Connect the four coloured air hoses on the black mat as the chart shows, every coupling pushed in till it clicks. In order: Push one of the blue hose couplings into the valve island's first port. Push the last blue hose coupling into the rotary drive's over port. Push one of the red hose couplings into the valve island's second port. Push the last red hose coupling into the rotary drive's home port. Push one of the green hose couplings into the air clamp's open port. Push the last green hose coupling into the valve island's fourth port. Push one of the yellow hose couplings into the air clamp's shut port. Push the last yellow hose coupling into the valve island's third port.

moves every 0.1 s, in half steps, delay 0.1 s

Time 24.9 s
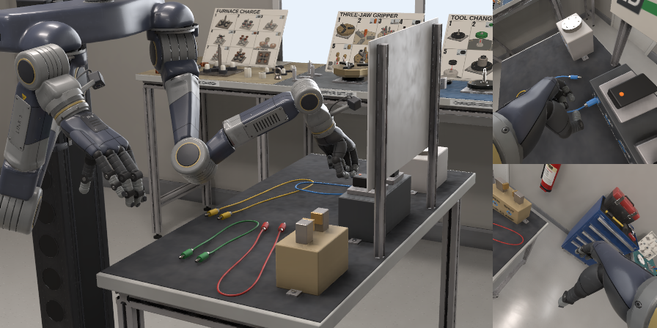C516 R441608575500600500587500451096t515488623i521606624m504606625r487607622l472604602e389623607 L556650719516593468448480417010t517471606i518435607m506457572r490459562l479460557e465633709

L518496559509532495500m500500502l500500502
L539502556511530496500
L544506554511530496500r500500502
L543508556510530494500l501501501e534500517
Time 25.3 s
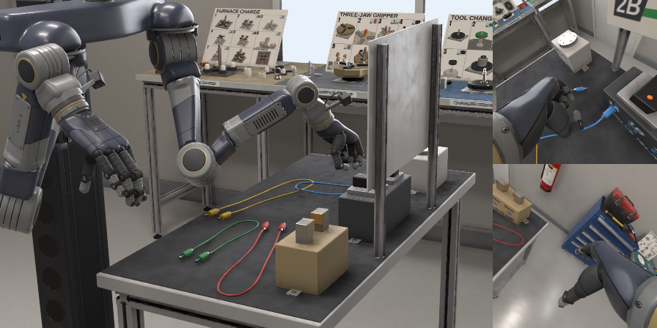C516 R441608575500600500587500451096t515488623i521606624m504606625r487607622l472604602e389623607 L561649731513595471429489431010t517471606i518435607m506457574r490459564l478460559e467637715

L544520558510530492500r500500502e530504523
L543532556510530492500r500501501e524510529
L538542550508526493500
L530542538506520493500
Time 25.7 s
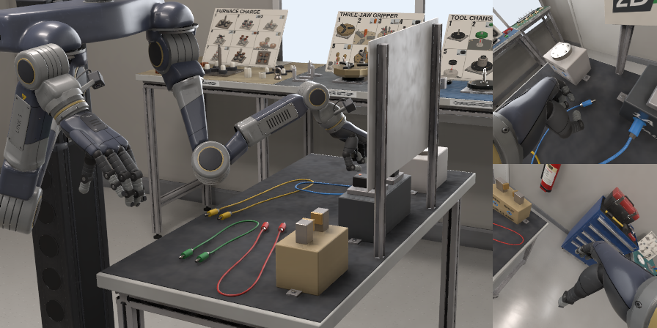C516 R441608575500600500587500451096t515488623i521606624m504606625r487607622l472604602e389624607 L570654743511596476415497448010t517471606i518434607m506457574r490460566l479461560e474638720

L515526522
L503508507501502497500
L498500501
hold
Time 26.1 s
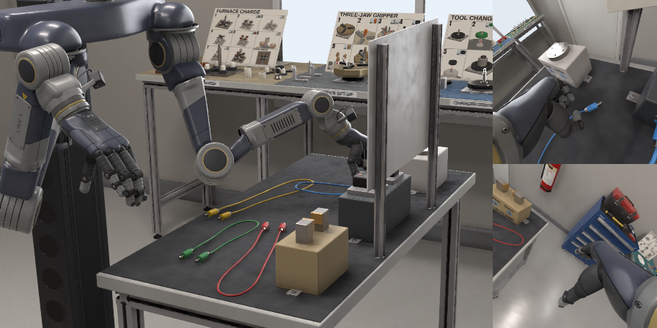C516 R441608575500600500587500451096t515488623i521606624m504606625r487607622l472604602e389623607 L573659747512597477411500454010t517471606i518434607m506457574r490460566l479461560e476640724

L499502498
L508514482500502500500
L516526468
L513536472500502500500
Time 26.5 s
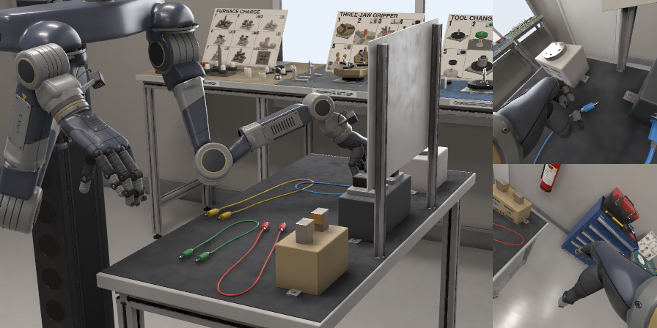C516 R441608575500600500587500451096t515488623i521606624m504606625r487607622l472604602e389623607 L574661744512597477411500455010t517471606i518434607m506457574r490460566l479461560e475640724

L507542484
L502536495
L500524500
L499512503
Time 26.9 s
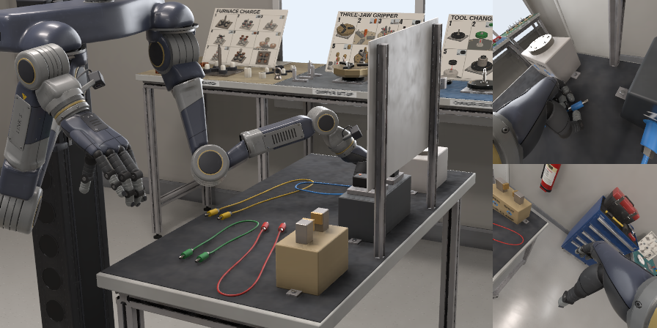C516 R441608575500600500587500451096t515488623i521606624m504606625r487607622l472604602e389623607 L576669741512597477411500455010t517471606i518434607m506457574r490460566l479461560e473641725

L499504503
hold
hold
L499502503
L499504503
hold
L501504502t500500501
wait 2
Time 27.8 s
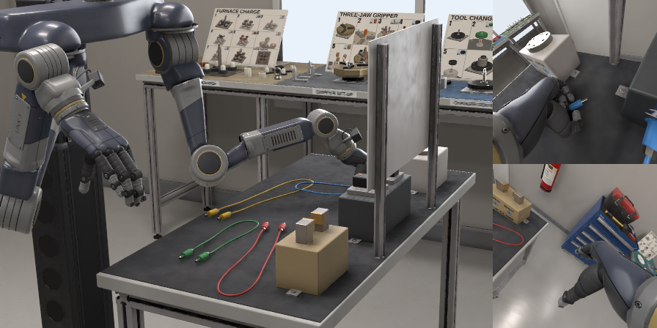C516 R441608575500600500587500451096t515488623i521606624m504606625r487607622l472604602e389623607 L576670741512597477411500455010t518471606i518434607m506457574r490460566l479461560e473642726

Lt500496501i500504501
hold
Lt500496500i501505500
Li501505500
Lt500498500i501505500
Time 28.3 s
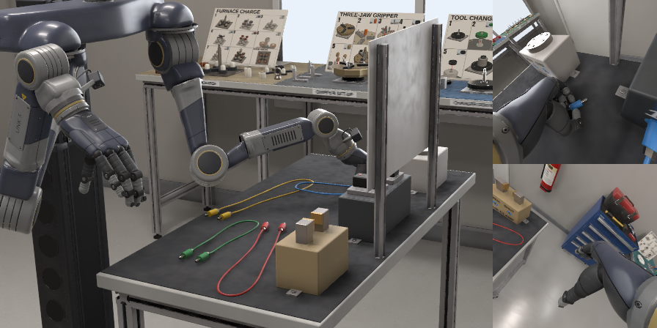C516 R441608575500600500587500451096t515488623i521606624m504606625r487607622l472604602e389623607 L576670741512597477411500455005t518467606i518439608m506457574r490460566l479461560e473641725

Li500505500
Lt500499499i500503498
Lt500492496i501508495m500500497r500499498l500500498
Lt502486492i503513491r500500497
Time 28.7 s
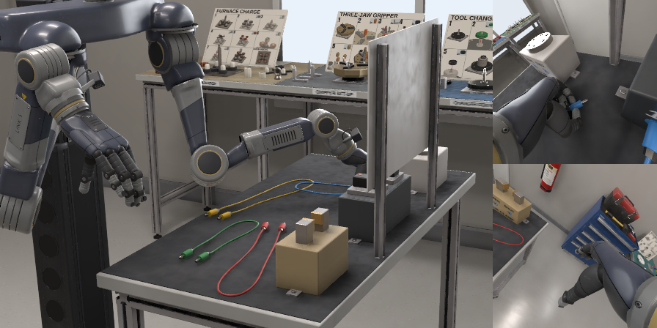C516 R441608575500600500587500451096t515488623i521606624m504606625r487607622l472604602e389623607 L576670741512597477411501455003t518467606i518442608m506457574r490460566l479461560e473642726

Lt502485492i503514491m500500497l501500497
Lt502484492i503515492m500500497r500500497
L495498504t501488495i502512495m500500497r500500497l501499497
L485478510t501490496i502510496m500500497
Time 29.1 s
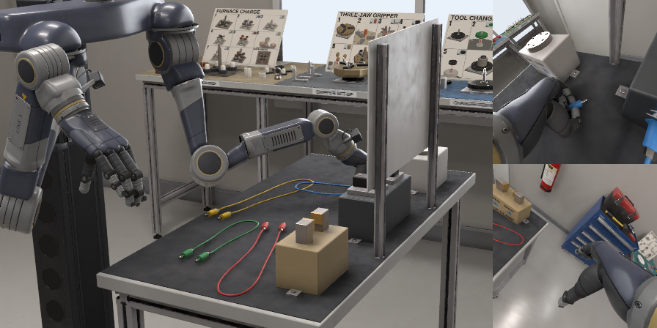C516 R441608575500600500587500451096t515488623i521606624m504606625r487607622l472604602e389623607 L576671741512597477411500455001t518465605i519443607m506456570r491460562l480461557e473642726

L475454518t501491496i502509496m500500497r500500497l500500498
L473434530497494503500t500493497i501507496m500500497l500500498
L478426538495486504500i501508495m500500497r499499497l500500498e531478475
L494434545494476507500t501491495i501510494m500500497l500499498e549468471
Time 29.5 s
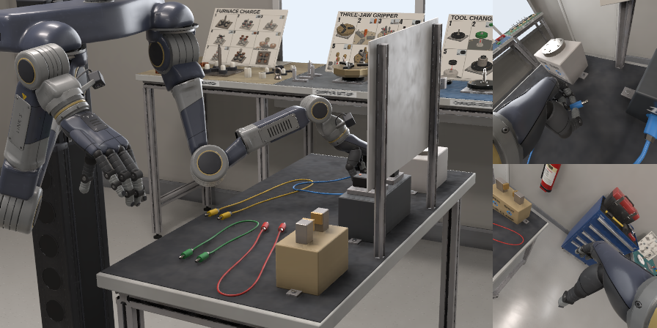C516 R441608575500600500587500451096t515488623i521606624m504606625r487607622l472604602e389623607 L571660746512596476412499452001t517466606i519442608m506456566r491460559l479461554e473641725

L506452549490470508500t502489494i502511493l500499498e559462475
L514470553488466509500t502490495i501510494m500499498r500499498e556462485
L514484553488466509500t501493497i501507497m500499498l500499499e551466493
L514496553488466507500r500499499l500499499
